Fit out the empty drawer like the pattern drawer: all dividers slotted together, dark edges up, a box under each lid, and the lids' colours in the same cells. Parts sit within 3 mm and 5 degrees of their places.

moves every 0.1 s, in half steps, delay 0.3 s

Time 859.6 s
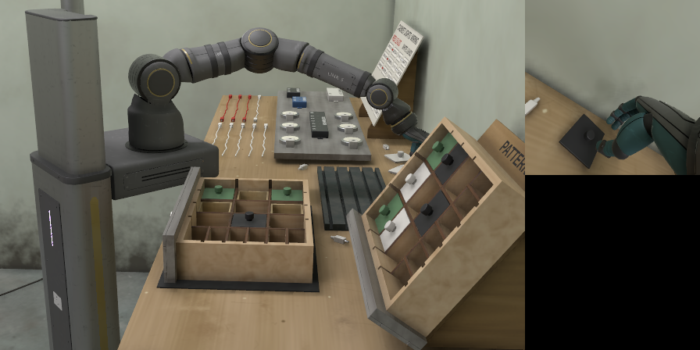C520 R601640646505600498594495466029t513519605i518561605m504561605e499574673

R500506500
hold
hold
hold
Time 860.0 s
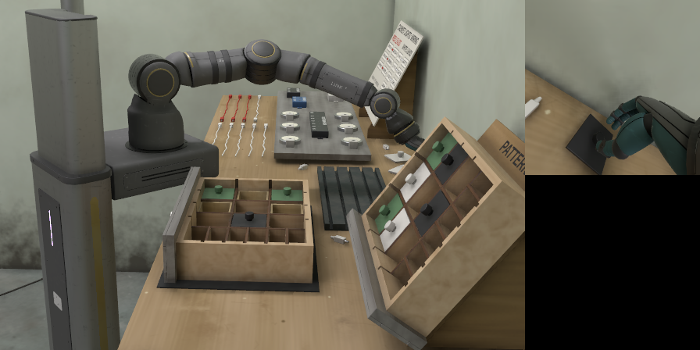C520 R602645647506600498593494464029t513519605i518561605m504561605e500579672

R500506500
R498514500
R498518500502500502500
R498520500
R500518500
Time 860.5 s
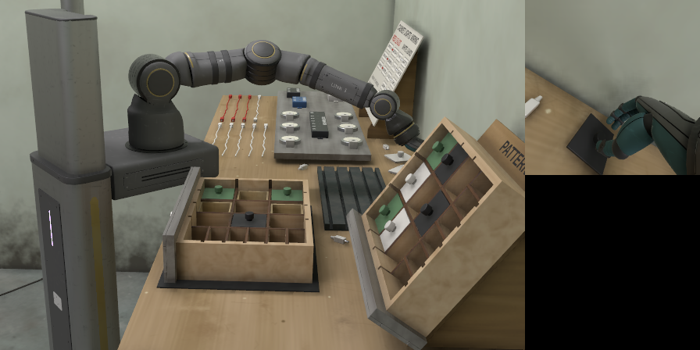C520 R602646647506600497593494464029t513519605i518561605m504561605e500579672

R500518500
R500512500
hold
hold
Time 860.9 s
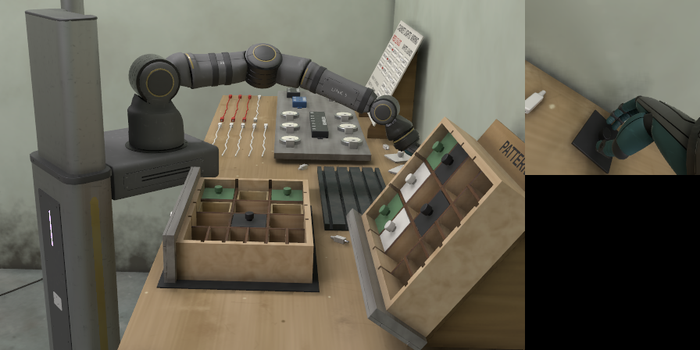C520 R602650647505600498593495464029t513519605i518561605m504561605e501581671

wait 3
Rt500506500i500496500m500495500
hold
Rt500506500i500495500m500495500
Rt500505500i500495500m500495500
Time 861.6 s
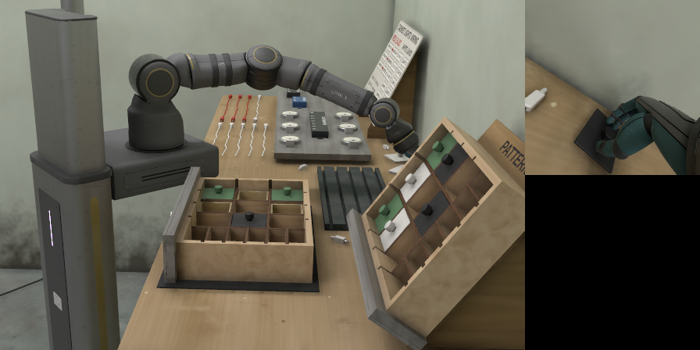C520 R602651647505600498593495464029t513519605i518561605m504561605e501582671

Rt500505500i500495500m500495500
Rt500505500i500495500m500495500
Rt500505500i500495500m500495500
Rt500506498i499497499m500498499
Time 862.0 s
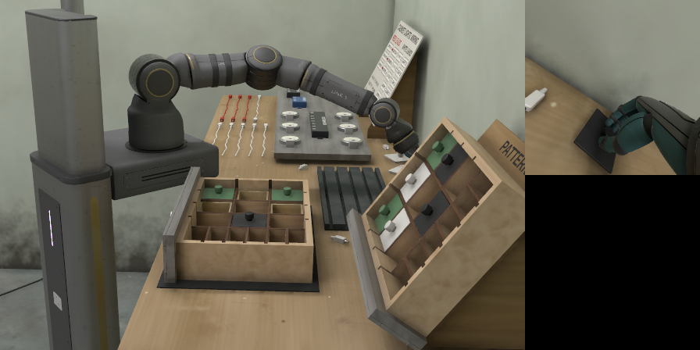C520 R602651647505600498593495464016t513526605i518555605m504554605e501582671

Rt501516494i499491497m500496498
Rt503525489i499486494m500493496
Rt503526488i499484493m500491496
Rt503526488i499482492m500490495
Ri499483493
